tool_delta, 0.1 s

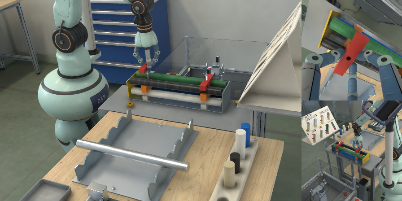R -79 632 1387, -2 100 1, 90 2 -43, 24, tips 0 -24 147, 14 11 145, -14 11 145. Base. Camera 1687, -5 50 86, 99 11 0

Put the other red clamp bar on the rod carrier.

R500501505500500500485t500510496i496493497m505494497 B500500500
